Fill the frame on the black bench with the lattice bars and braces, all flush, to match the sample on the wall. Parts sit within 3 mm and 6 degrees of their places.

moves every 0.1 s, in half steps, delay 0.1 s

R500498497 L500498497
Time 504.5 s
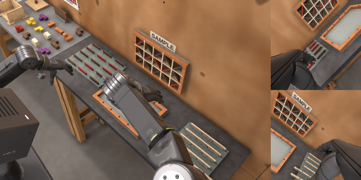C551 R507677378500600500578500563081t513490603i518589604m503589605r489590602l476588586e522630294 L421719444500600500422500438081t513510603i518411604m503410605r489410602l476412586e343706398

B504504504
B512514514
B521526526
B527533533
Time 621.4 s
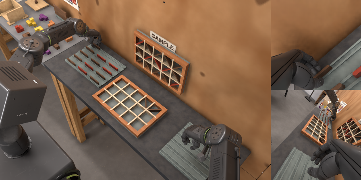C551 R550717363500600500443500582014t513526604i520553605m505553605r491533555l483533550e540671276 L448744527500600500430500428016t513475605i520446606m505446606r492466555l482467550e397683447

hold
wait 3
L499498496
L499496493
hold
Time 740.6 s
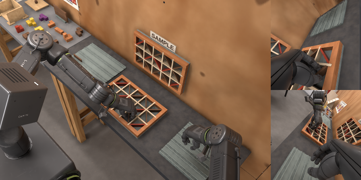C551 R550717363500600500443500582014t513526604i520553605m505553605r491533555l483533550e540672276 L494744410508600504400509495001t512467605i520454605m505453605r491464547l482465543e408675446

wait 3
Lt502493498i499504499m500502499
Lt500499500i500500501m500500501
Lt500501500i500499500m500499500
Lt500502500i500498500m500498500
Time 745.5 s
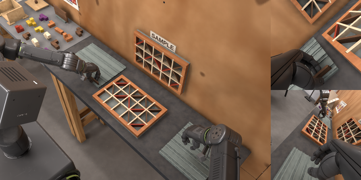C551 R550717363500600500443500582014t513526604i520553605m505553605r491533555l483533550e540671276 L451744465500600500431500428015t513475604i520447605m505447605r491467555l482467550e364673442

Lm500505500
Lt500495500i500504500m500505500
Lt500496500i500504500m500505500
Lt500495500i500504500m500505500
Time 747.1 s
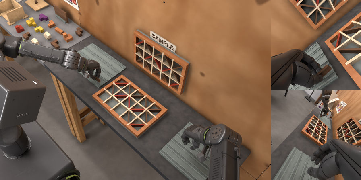C551 R550717363500600500443500582014t513526604i520553605m505553605r491533555l483533550e540671276 L455735460501600500437501422001t513468604i521454605m505454606r492467551l482467546e366671443

L570494405502454496500e638480522
L571498402500454494500r500499498l500499499e658462509
L568498399500452494500e676430490
L566498400502452496500e690404464
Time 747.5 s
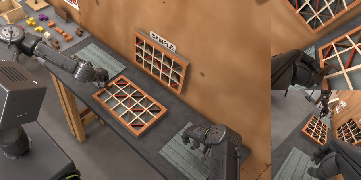C551 R550717363500600500443500582014t513526604i520553605m505553605r491533555l483533550e540671276 L467733446503600501459502409001t513468604i521454605m505454606r492467549l482467544e386667447

L565500404502452496500e693398437
L563502409504454496500e684412418
L557508414503456495500e664438410
L546518429502464496500e629460416
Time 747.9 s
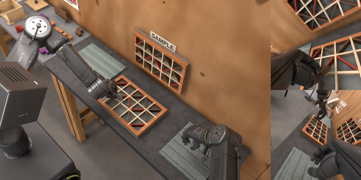C551 R550717363500600500443500582014t513526604i520553605m505553605r491533555l483533550e540671276 L478733430505600503484504401001t513468604i521454605m505454606r492466548l482466544e417652440

L533524447500474497500e596482433
L519520470e556494458
L506510486e528498477
Le510500491
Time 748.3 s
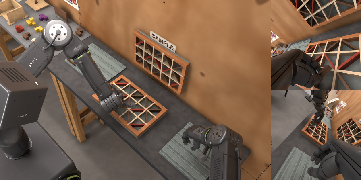C551 R550717363500600500443500582014t513526604i520553605m505553605r491533555l483533550e540671276 L485737420506600506501505400001t513468604i521454605m505454606r492466548l482466544e435647428

hold
hold
hold
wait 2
L496500501
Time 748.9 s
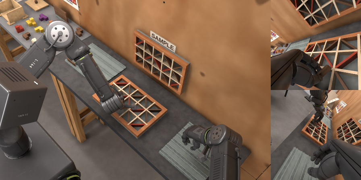C551 R550717363500600500443500582014t513526604i520553605m505553605r491533555l483533550e540671276 L485737420506600505502505400001t513468604i521454605m505454606r492466548l482466544e436647427

L494500503
L496500501500498500500
hold
hold
hold
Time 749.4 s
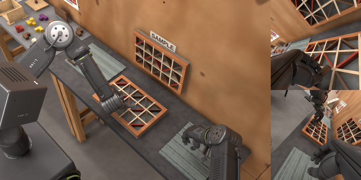C551 R550717363500600500443500582014t513526604i520553605m505553605r491533555l483533550e540671276 L485737420506600505502505400001t513468604i521454605m505454606r492466548l482466544e436647427

L497500503499508496500t502487496i498507497m499508496r500499499l500499499
L496502504497514494500
L496506504497514494500
L494508503499510499500
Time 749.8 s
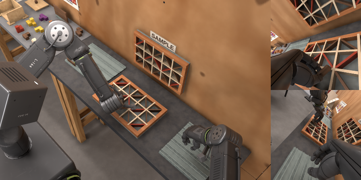C551 R550717363500600500443500582014t513526604i520553605m505553605r491533555l483533550e540671276 L485738420508600504498505400001t513468605i520454605m504454606r492465547l482465543e434647429

L494508500498506504500t502487495m500507496r500499500
L492506500500504508500
L492504500499502511500
L494502500501500513500
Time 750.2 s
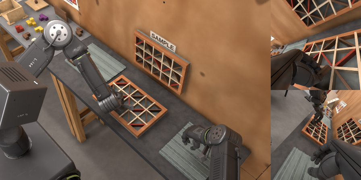C551 R550717363500600500443500582014t513526604i520553605m505553605r491533555l483533550e540671276 L485739420507600503495504400001t513468605i520454605m505455605r492464547l482465543e434647429

L496502501499496511500
L497500503500492508500
L497500503500490506500
L497500503500488503500
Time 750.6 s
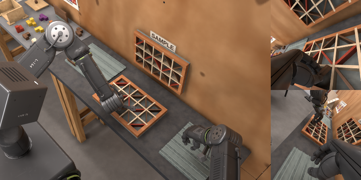C551 R550717363500600500443500582014t513526604i520553605m505553605r491533555l483533550e540671276 L484739420500600503496503400001t513468604i520454605m505454605r492464547l482465543e436648428

L499500501501496501500
L499500499500504500500
L500500497500510500500
L500502497500510500500
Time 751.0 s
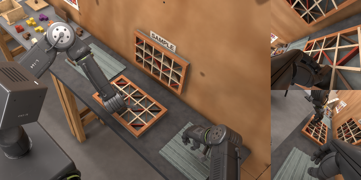C551 R550717363500600500443500582014t513526604i520553605m505553605r491533555l483533550e540671276 L484740421499600504499504400001t513468604i520454605m505454605r492464547l482465543e436648428

L501502499500506503500
L501504499500500503500
L500510500
L499514501500496500500
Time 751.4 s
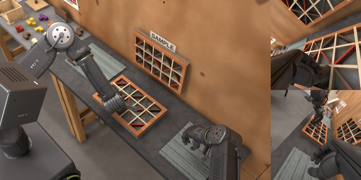C551 R550717363500600500443500582014t513526604i520553605m505553605r491533555l483533550e540671276 L485740420497600503495503400001t513468604i520454605m505455605r492464547l482465543e437649428

L499518501
L497518500
hold
L497508500
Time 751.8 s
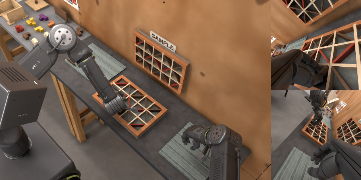C551 R550717363500600500443500582014t513526604i520553605m505553605r491533555l483533550e540671276 L485743420497600503497503400001t513468604i520454605m505455605r492464547l482465543e438651428

hold
hold
hold
Lt500493498i499503499m500503499
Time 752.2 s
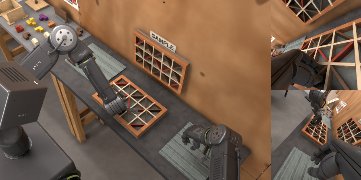C551 R550717363500600500443500582014t513526604i520553605m505553605r491533555l483533550e540671276 L485744420497600503497503400001t513468604i520454605m505455605r492464547l482465543e438651428

Lt499500500i500501500m500501500
L497498500t500501500i500499500m500499500
Lt500502500i500498500m500498500
Lt500502500i500498500m500497500
Lt500502500i500497500m500497500
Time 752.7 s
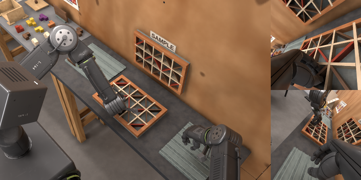C551 R550717363500600500443500582014t513526604i520553605m505553605r491533555l483533550e540671276 L485744420497600503497503400006t512471605i520452605m505453606r492464547l482465543e438651428

Lt500504500i500496500m500493500r500500502l500500502
Lm500492500r500501503l500501502
Li500497500r500502504l501502505
L497500503m501493501r500501505l500501503
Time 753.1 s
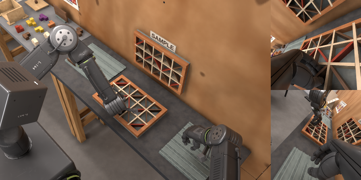C551 R550717363500600500443500582014t513526604i520553605m505553605r491533555l483533550e540671276 L485743420497600503497503400012t512474605i520449605m505450604r492465549l482466544e438651428

L496498504m501493501
L496496504r500500503l500500501
L496486504m500494502l500500501e497486497
L494470505r500500502l500500501
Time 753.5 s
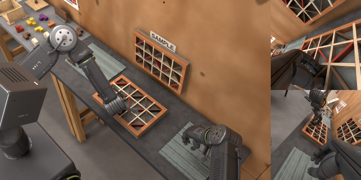C551 R550717363500600500443500582014t513526604i520553605m505553605r491533555l483533550e540671276 L485743420497600504497503400016t512475605i520447605m506446604r492466554l482467547e438651428

L483458520500506500500l500500501
L465454548500512500500m500501500l501500502e442452519
L445462576500520500500m500504500e413454535
L431476600499524499500e393466545
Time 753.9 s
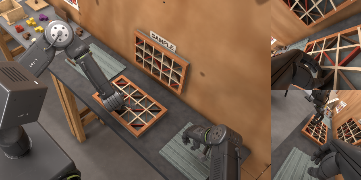C551 R550717363499600500443500582014t513526604i520553605m505553605r491533555l483533550e540671276 L482737425498600504493503400017t512475605i520447605m505443606r492466556l482467549e430643430

L423488609497528500500e368490559
L419496610497528500500e347526569
L418500609497528500500m500501499e329556570
L418500609499528499500e318576558
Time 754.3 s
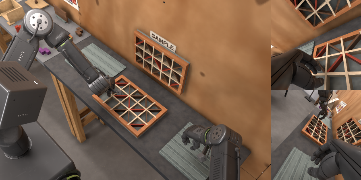C551 R550717363500600500443500582014t513526604i520553605m505553605r491533555l483533550e540671276 L472735440498600502480502402016t512475605i520447605m505446606r492466556l482467550e414642437

L417502612500528500500e322586538
L420500612501528499500e330590518
L422500613501528499500e344586500
L420498612499528499500e359586487
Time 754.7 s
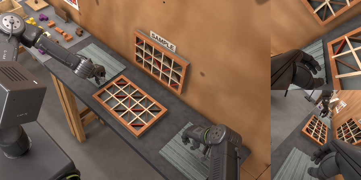C551 R550717363500600500443500582014t513526604i520553605m505553605r491533555l483533550e540671276 L459735458499600501464501407015t512475605i520447605m505447605r492466556l482467550e384655445

L419498613500528500500e381576478
L419496616500528500500e405562475
L420498617501528499500
L421498616501528499500
